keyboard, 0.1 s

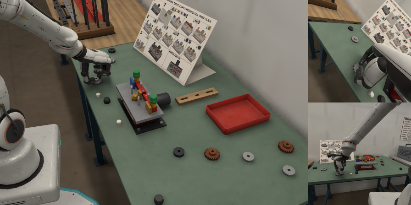R -249 746 1060, 0 100 0, 66 0 75, 7, tips 24 46 154, 25 84 156, 9 63 90, -14 59 81, -31 59 73. Base. Camera 755, 0 64 77, 100 0 0

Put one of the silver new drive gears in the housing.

> r2 x7 thumb 0 1 -1 index 0 -1 0
